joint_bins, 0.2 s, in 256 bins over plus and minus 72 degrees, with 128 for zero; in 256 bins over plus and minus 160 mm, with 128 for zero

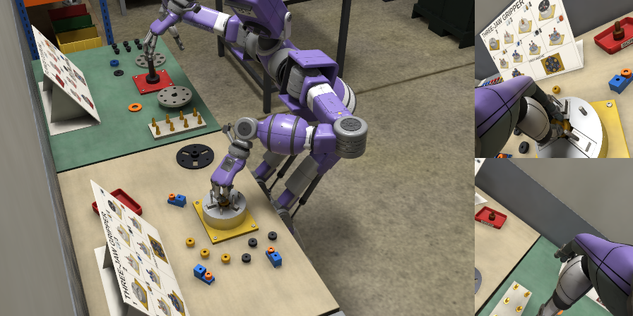R joints 133 48 -52 125 -94 115 -109, 422 -156 331, 0 0 -100, 100 0 0, 96, tips 15 -12 123, 21 106 124, 4 106 125, -13 107 122. L joints 133 88 -104 132 53 -76 75, 445 357 95, 0 0 -100, -90 -43 0, 5, tips 15 -35 124, 24 -53 126, 7 -56 125, -10 -43 56. Torso joints 358. Base. Camera 888 1447 1211, -32 -70 -64, -90 43 -2

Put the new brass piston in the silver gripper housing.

128 128 128 128 128 128 128 255 128 128 128 128 128 128 128 128 128 128 128 128 127 128 127 128 127 129 129 0 128 128 128 128 128 128 128 128 128 128 128 128 128 128 128 128
